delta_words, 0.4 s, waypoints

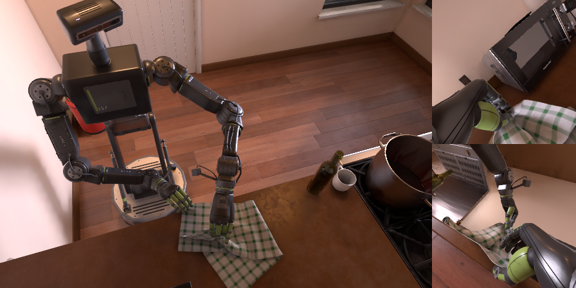R -79 1024 422, 68 37 -63, 28 -93 -25, 35, tips 15 20 124, 21 70 125, 4 69 125, -13 70 122, -27 71 109. L 24 889 277, -6 90 -42, 12 43 90, 0, tips 15 -36 125, 22 -51 126, 3 -52 126, -12 -47 122, -27 -90 109. Camera 1946, 3 81 58, 100 -3 0

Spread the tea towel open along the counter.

R up 1 close 15t500508500i500491500m500492500r500490500l500492500 L right 0t501484495i499509496m500504498r500499500l500500500
